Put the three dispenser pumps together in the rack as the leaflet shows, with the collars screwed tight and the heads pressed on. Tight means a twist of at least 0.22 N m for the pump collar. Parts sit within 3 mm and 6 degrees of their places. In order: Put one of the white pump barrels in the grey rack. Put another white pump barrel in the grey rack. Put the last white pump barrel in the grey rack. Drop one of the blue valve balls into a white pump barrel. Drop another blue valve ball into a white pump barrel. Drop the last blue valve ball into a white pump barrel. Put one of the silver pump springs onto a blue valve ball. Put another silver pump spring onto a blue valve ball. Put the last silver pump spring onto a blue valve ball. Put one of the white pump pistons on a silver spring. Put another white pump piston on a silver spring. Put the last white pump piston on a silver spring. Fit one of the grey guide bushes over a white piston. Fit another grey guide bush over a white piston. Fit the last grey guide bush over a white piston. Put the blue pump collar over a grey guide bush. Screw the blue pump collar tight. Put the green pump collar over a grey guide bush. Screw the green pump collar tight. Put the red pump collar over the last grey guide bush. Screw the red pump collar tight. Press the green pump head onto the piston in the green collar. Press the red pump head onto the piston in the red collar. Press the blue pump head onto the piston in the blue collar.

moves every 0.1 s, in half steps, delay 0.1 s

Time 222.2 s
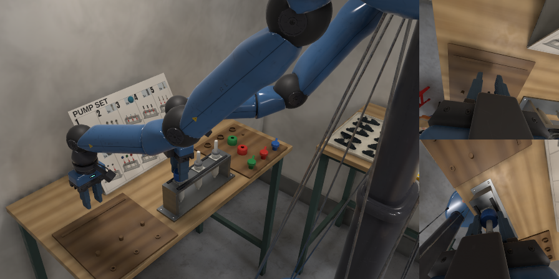C533 R475694496500600500460500592038e554624505 L411707477500600500567500575030e481620449

R502500499500578500500
R500500500500578500500
R500500500500578500500
R500500500500578500500
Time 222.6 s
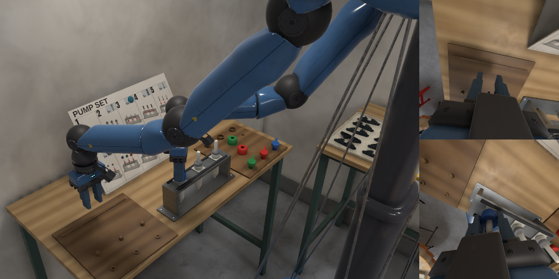C533 R475694496500600500519500598038e554625505 L411707477500600500567500575030e481620449

R502500499500578500500
R502500499500580500500
R502500499500578500500
R500500500499578498500
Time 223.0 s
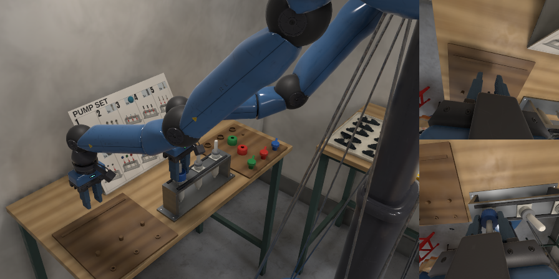C533 R475694496499600501571500571038e554625504 L411707477500600500567500575030e481620449

R500500500499578498500
R500500500500578500500
R500500500501578502500
R500500500500578500500
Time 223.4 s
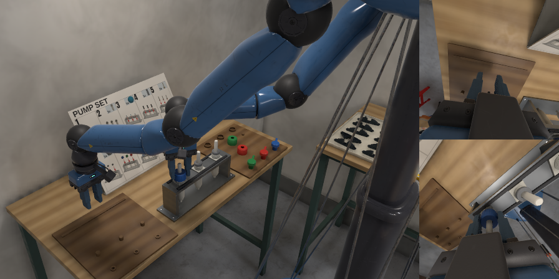C533 R475694496500600501598500518038e554624504 L411707477500600500567500575030e481620449

R500500500498578501500
R500500500498578501500
R500500500500578500500
R500500500500580500500
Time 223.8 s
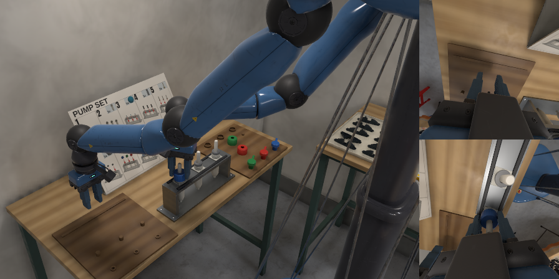C533 R475694496500600500592500460038e554624505 L411707477500600500567500575030e481620449

R500500500500580500500
R500500500500570500500
R500500500500540500500
R500500500500514500500
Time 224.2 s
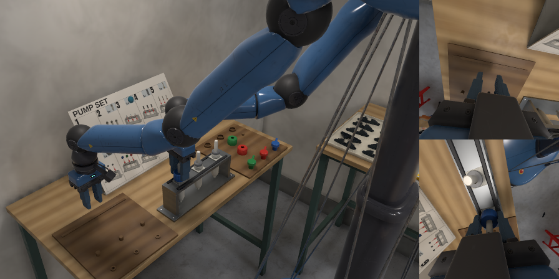C533 R475694496500600500563500422038e554624504 L411707477500600500567500575030e481620449

hold
hold
R500500500500500500520
hold
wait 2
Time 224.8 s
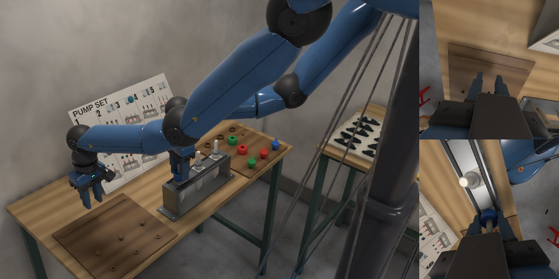C533 R475694496501600500562500421039e554624504 L411707477500600500567500575030e481620449

hold
hold
hold
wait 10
R500498500500494500500
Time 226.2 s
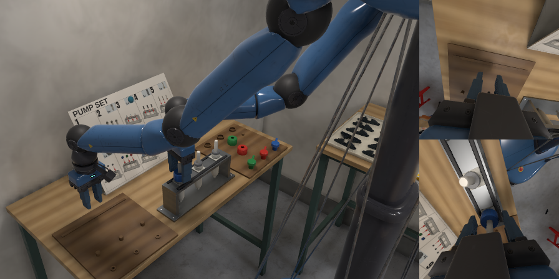C533 R475694496501600500562500421058e554624504 L411707477500600500567500575030e481620449

R500498500500472500500
R500500500500450500500
R502500499500440500500
R502500499500440500500
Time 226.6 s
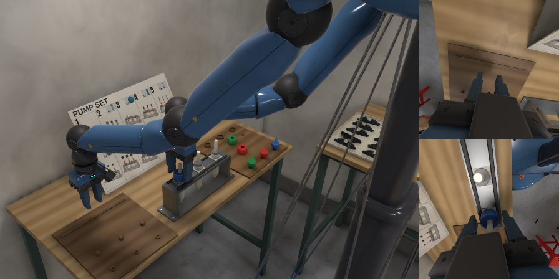C533 R475694496501600500583500445058e554624504 L411707477500600500567500575030e481620449

R500500500500440500500
R500500500500440500500
R500498500500440500500
R500498500500440500500
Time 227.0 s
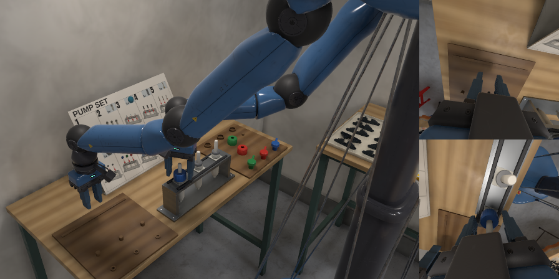C533 R475694496500600500599500488058e554624504 L411707477500600500567500575030e481620449

R500500500500440500500
R502500499500440500500
R502500499500438500500
R500498500500438500500
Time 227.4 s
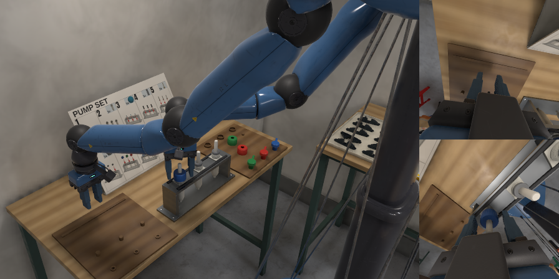C533 R475694496500600501594500534058e554625504 L411707477500600500567500575030e481620449

R500498500500440500500
R500500500500440500500
R500500500500440500500
R500500500500440500500
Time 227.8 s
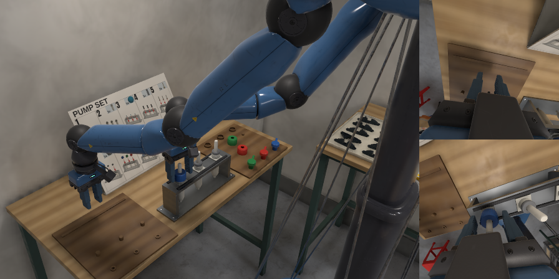C533 R475694496500600501569500573058e554625504 L411707477500600500567500575030e481620449

R500500500500440500500
R501500502500440500500
R501498502500440500500
R500498500500440500500
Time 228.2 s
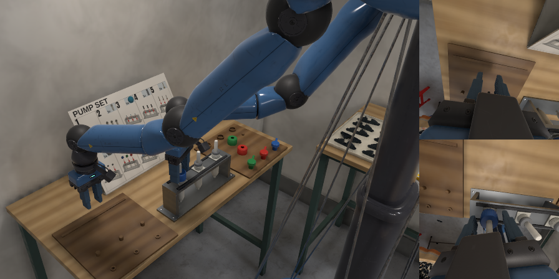C533 R475694496499600500529500596058e554625505 L411707477500600500567500575030e481620449

R500500500500440500500
R500500500500440500500
R502500499500440500500
R502498499500440500500
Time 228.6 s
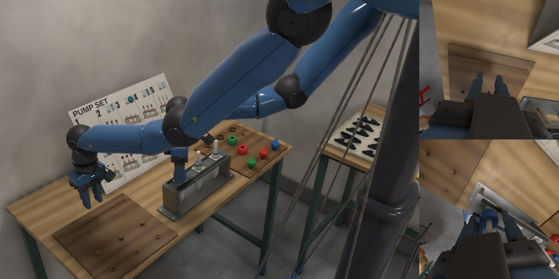C533 R475694496499600500483500599058e554625505 L411707477500600500567500575030e481620449

R502498499500438500500
R500500500500438500500
R500500500500446500500
R500498500500470500500
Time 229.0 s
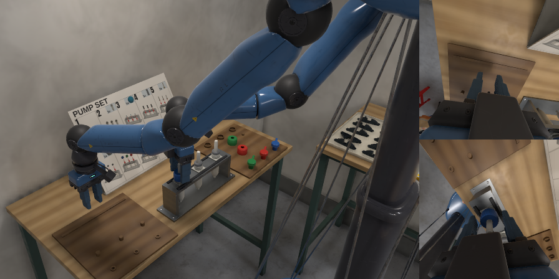C533 R475694496499600500442500581058e554625505 L411707477500600500567500575030e481620449

R500500500500490500500
R500500500
hold
hold
hold
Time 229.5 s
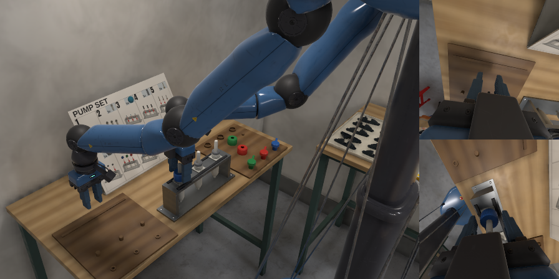C533 R475694496500600500438500579058e554625505 L411707477500600500567500575030e481620449

hold
R500500500500500500496
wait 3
R500498500500500500496
hold
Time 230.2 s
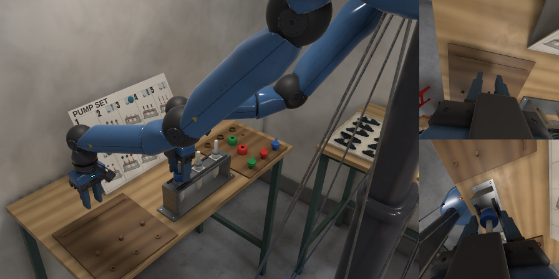C533 R475694496500600500438500579050e554624505 L411707477500600500567500575030e481620449

R500500500500500500496
hold
R502500499500500500496
hold
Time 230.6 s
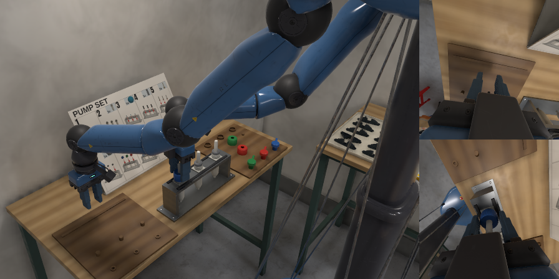C533 R475694496500600500438500579042e554624505 L411707477500600500567500575030e481620449

R500498500500500500496
R500498500
R500500500500500500496
hold
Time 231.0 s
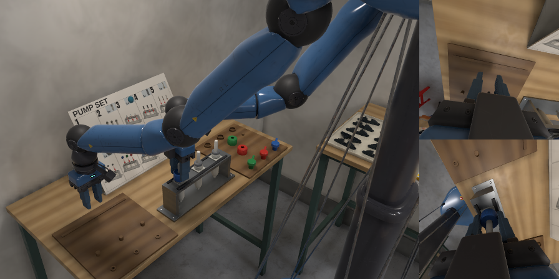C533 R475694496500600500438500579038e554624505 L411707477500600500567500575030e481620449

hold
hold
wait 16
R500498500500508500500
R500498500500534500500
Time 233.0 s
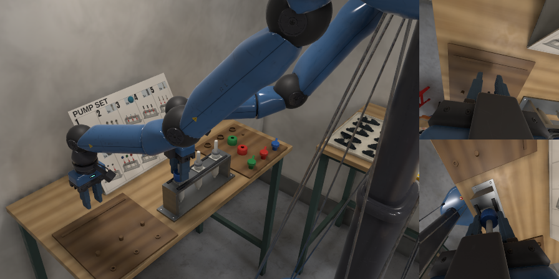C533 R475694496500600500440500580038e554624505 L411707477500600500567500575030e481620449

R500500500500560500500
R500500500500572500500
R500500500500574500500
R500500500500572500500
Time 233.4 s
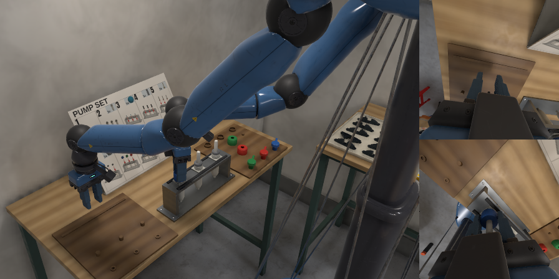C533 R475695496500600500486500599038e554624505 L411707477500600500567500575030e481620449

R500500500500572500500
R500500500500574500500
R500500500500574500500
R500500500500572500500
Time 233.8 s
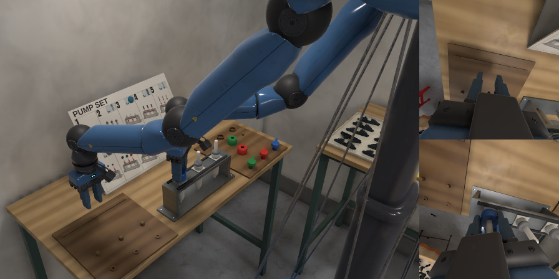C533 R475695496500600500541500591038e554624505 L411707477500600500567500575030e481620449

R500500500500572500500
R500500500500574500500
R500500500500572500500
R500500500500572500500
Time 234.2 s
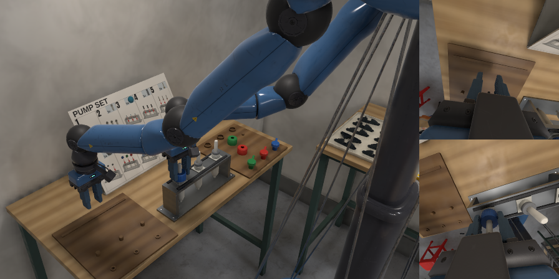C533 R475695496500600500583500556038e554624505 L411707477500600500567500575030e481620449

R500500500500574500500
R500500500500566500500
R500498500500538500500
R500498500500512500500
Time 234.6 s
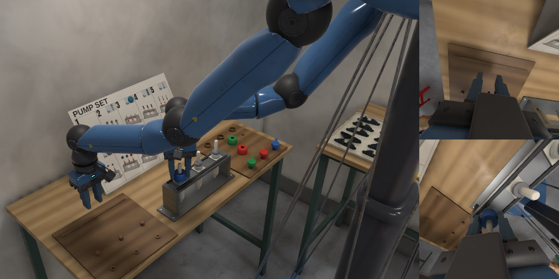C533 R475695496500600500599499515038e554624504 L411707477500600500567500575030e481620449

hold
hold
R500500500500500500520
hold
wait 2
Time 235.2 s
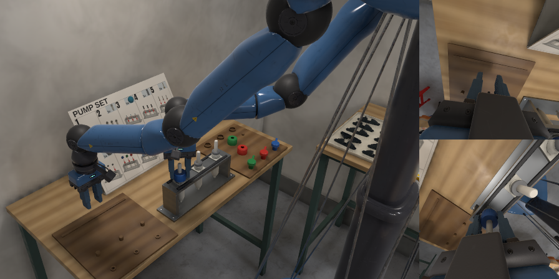C533 R475695496501600500599499514046e554624504 L411707477500600500567500575030e481620449

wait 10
R502498499500500500496
hold
hold
R500500500
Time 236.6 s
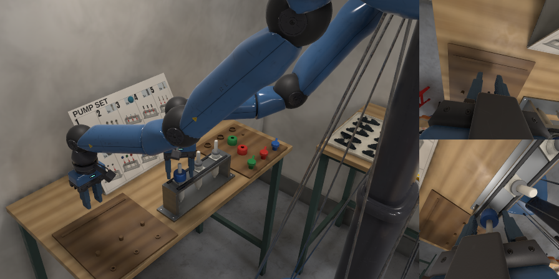C533 R475695496501600500599499514055e554624504 L411707477500600500567500575030e481620449

R500500500501500502496
hold
R500500500500500500496
hold
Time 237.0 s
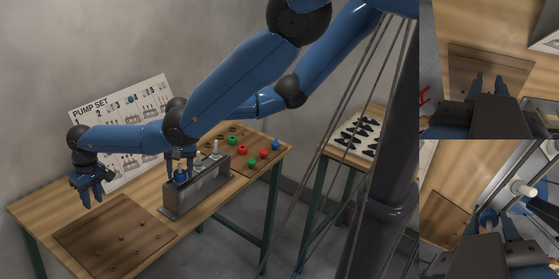C533 R475695496500600501599500514046e554624504 L411707477500600500567500575030e481620449

R500498500500500500496
hold
R500500500500500500496
hold
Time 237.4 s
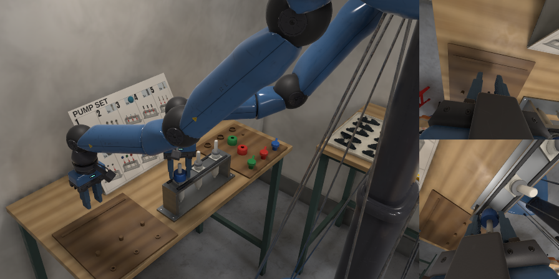C533 R475695496500600501599500514039e554624504 L411707477500600500567500575030e481620449

R500500500500500500496
hold
hold
hold
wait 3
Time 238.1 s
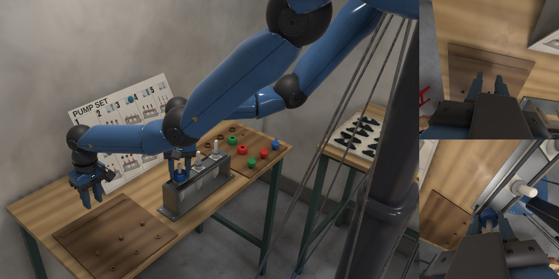C533 R475695496500600501599500514038e554624504 L411707477500600500567500575030e481620449

hold
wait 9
R500500500500504500500
R500500500500514500500
R500500500500524500500
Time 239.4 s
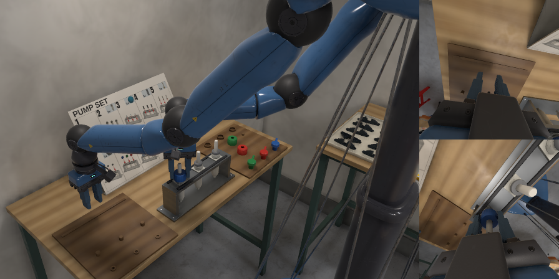C533 R475695496500600501600500510038e554624504 L411707477500600500567500575030e481620449

R500500500500530500500
R500500500500532500500
R500500500500530500500
R500500500500530500500
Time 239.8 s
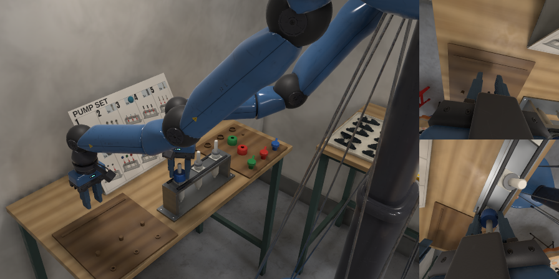C533 R475695496501600501599500487038e554624504 L411707477500600500567500575030e481620449

R500500500500530500500
R500500500500530500500
R500500500498530501500
R500500500498530501500
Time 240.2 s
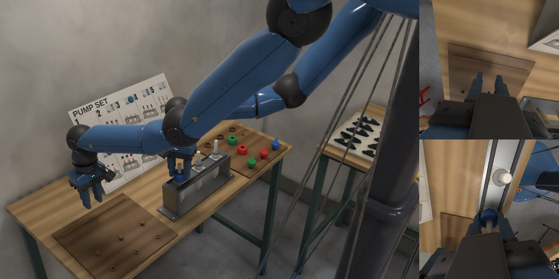C533 R475695496500600500593500464038e554624504 L411707477500600500567500575030e481620449

R500500500500530500500
R500500500500530500500
R500500500501530502500
R500500500501530502500
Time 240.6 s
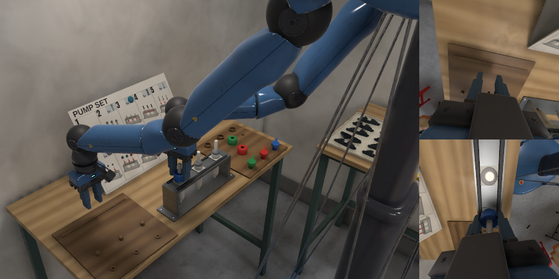C533 R475695496500600500583500444038e554624504 L411707477500600500567500575030e481620449

R500500500500530500500
R500500500500530500500
R500500500500530500500
R500500500500528500500
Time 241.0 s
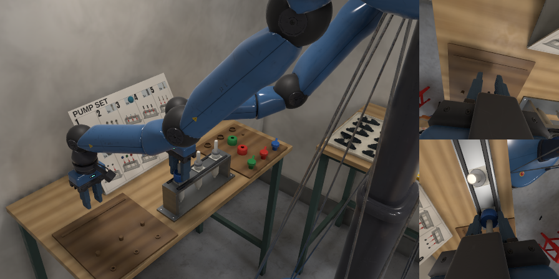C533 R475695496500600500567500426038e554624504 L411707477500600500567500575030e481620449

R500500500500516500500
hold
hold
R500500500500500500520
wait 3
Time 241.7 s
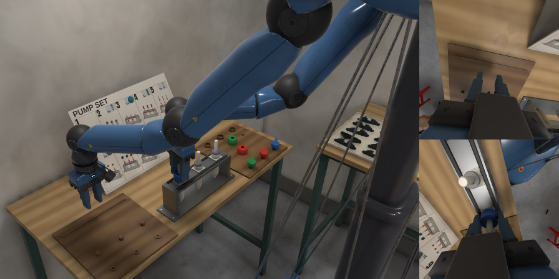C533 R475695496500600500562500422038e554624504 L411707477500600500567500575030e481620449

hold
hold
hold
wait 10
R500498500500494500500
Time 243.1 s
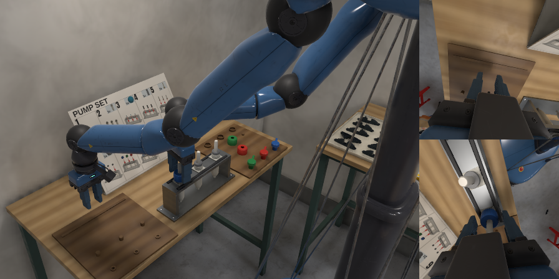C533 R475695496500600500562500422058e554624504 L411707477500600500567500575030e481620449

R500498500500472500500
R500500500500450500500
R502500499500440500500
R502500499500440500500
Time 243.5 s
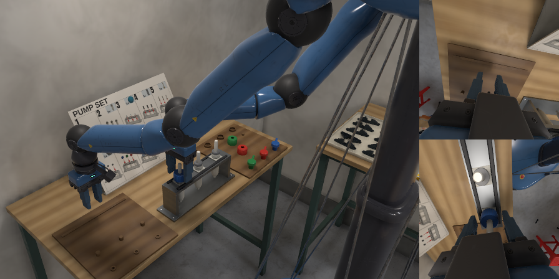C533 R475695496500600500584500445058e554624504 L411707477500600500567500575030e481620449

R500500500500440500500
R500500500500440500500
R500498500500440500500
R502498499500440500500
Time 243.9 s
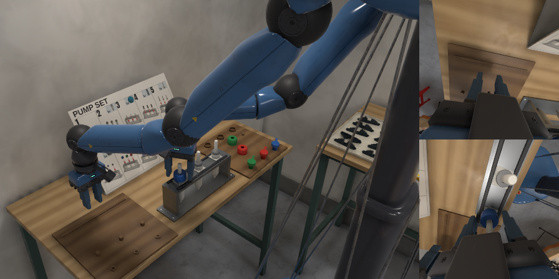C533 R475695496500600500599500488058e554624504 L411707477500600500567500575030e481620449

R502500499502440499500
R500500500502438499500
R500498500500438500500
R501500502500440500500
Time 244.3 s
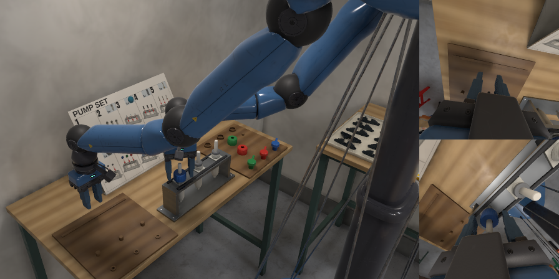C533 R475695496500600501594500535058e554624504 L411707477500600500567500575030e481620449

R501500502500440500500
R500500500499440498500
R500500500499440498500
R500498500500440500500
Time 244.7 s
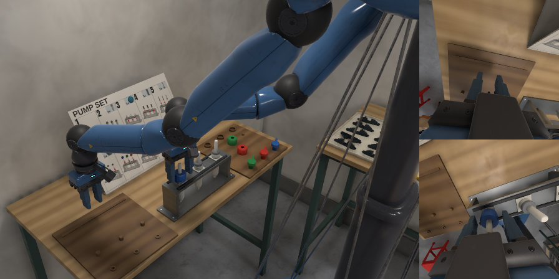C533 R475695496500600501568499573058e554624504 L411707477500600500567500575030e481620449

R500498500500440500500
R500500500500440500500
R500500500500440500500
R502500499500440500500
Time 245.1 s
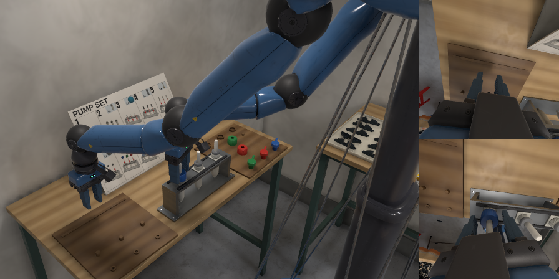C533 R475695496500600501529499596058e554624505 L411707477500600500567500575030e481620449

R502500499502440499500
R500500500502440499500
R500498500500440500500
R500498500500440500500
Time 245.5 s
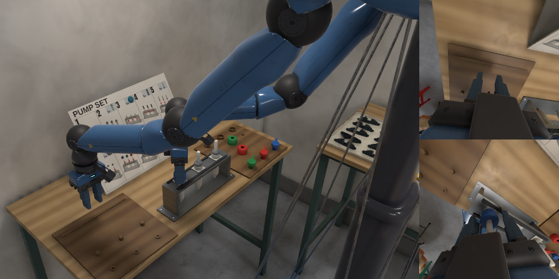C533 R475695496500600501483499599058e554624504 L411707477500600500567500575030e481620449

R500500500500438500500
R500500500500438500500
R500500500500446500500
R500498500500468500500
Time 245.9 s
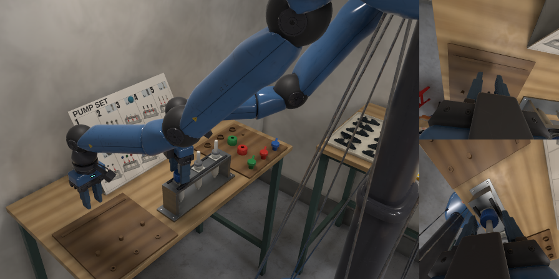C533 R475695496499600501442499581058e554624504 L411707477500600500567500575030e481620449

hold
hold
R502500499
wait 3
R500500500500500500496
hold
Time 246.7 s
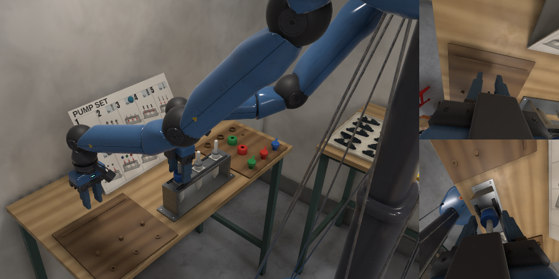C533 R475695496499600501438499578058e554624504 L411707477500600500567500575030e481620449

hold
R500498500500500500506
R500498500500500500506
R500500500500500500506
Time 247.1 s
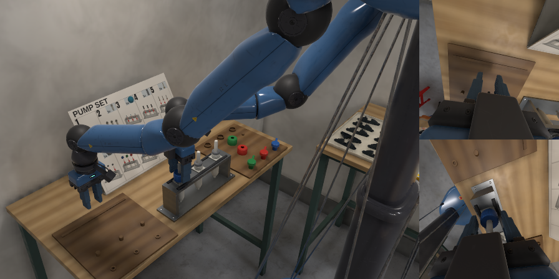C533 R475695496499600501438499578050e554624504 L411707477500600500567500575030e481620449

R502500499500500500506
R502500499500500500506
R500500500500500500506
R500500500500500500506
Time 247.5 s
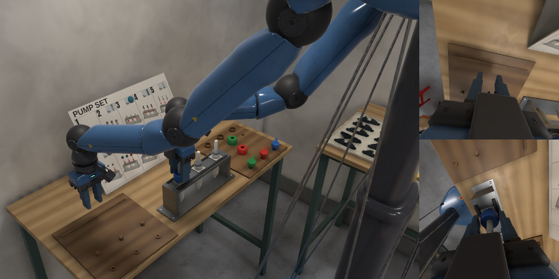C533 R475695496500600501438499578042e554624504 L411707477500600500567500575030e481620449

R500498500500500500506
R500498500500500500506
R502500499500500500506
hold
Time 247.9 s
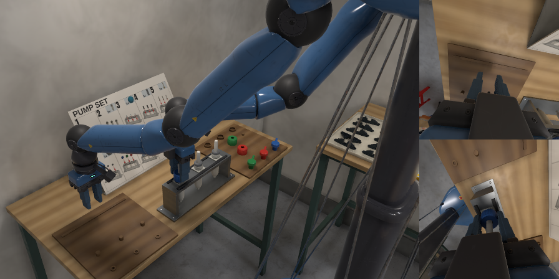C533 R475695496500600501438499578038e554624504 L411707477500600500567500575030e481620449

hold
hold
hold
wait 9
R501498502
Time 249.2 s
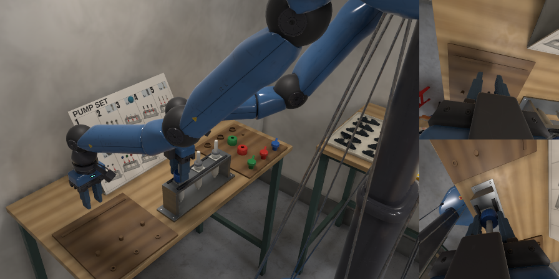C533 R475695496499600501438499578038e554624504 L411707477500600500567500575030e481620449

hold
hold
hold
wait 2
R499500498500508500500
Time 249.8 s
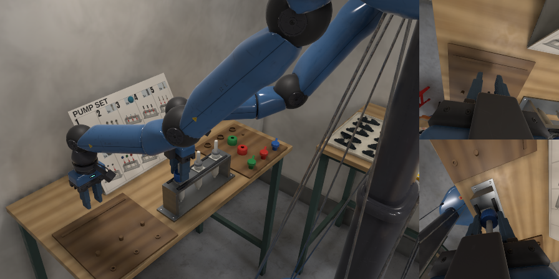C533 R475695496500600501438499578038e554624504 L411707477500600500567500575030e481620449

R499500498500536500500
R502498499500564500500
R502500499501576502500
R502500499500578500500
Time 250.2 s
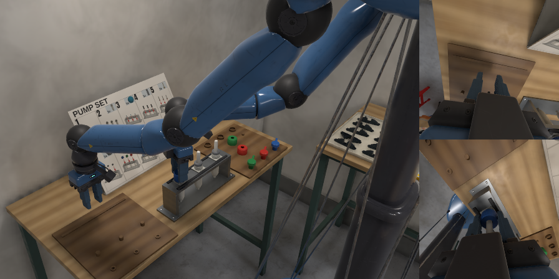C533 R475695496500600501467499595038e554624504 L411707477500600500567500575030e481620449

R502500499498578501500
R503500500498578501500
R503500500500578500500
R502500499500580500500
